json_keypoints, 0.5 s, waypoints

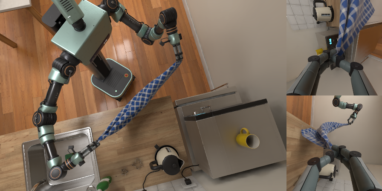R 463 -515 292, 34 92 -21, 10 18 98, 0, tips 0 3 143, 12 1 146, -12 6 147. L 617 153 374, 68 -47 -56, -32 50 -81, 0, tips 0 -1 142, 12 -1 147, -12 -2 147. Camera 627 -266 1225, -9 14 -99, 85 52 0
{"right": {"points": [422.1, -625.0, 317.2, 462.0, -516.8, 282.7, 463.9, -513.1, 302.2], "thumb": [0.0, 3.1, 142.7], "index": [11.5, 1.3, 145.8], "middle": [-11.5, 5.6, 147.4]}, "left": {"points": [534.9, 209.0, 440.7, 613.8, 157.6, 365.6, 620.2, 147.6, 381.7], "thumb": [0.0, -0.7, 141.7], "index": [11.5, -1.3, 147.0], "middle": [-11.5, -1.6, 146.5]}}

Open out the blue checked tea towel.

{"right": {"points": [421.6, -624.9, 318.2, 461.4, -516.6, 283.4, 463.3, -512.9, 303.0], "thumb": [0.0, 30.1, 122.0], "index": [11.5, -23.7, 129.8], "middle": [-11.5, -22.7, 129.9]}, "left": {"points": [534.6, 209.1, 441.8, 613.8, 157.8, 366.9, 620.1, 147.8, 383.1], "thumb": [0.0, -25.4, 123.9], "index": [11.5, 25.7, 129.6], "middle": [-11.5, 25.3, 129.7]}}
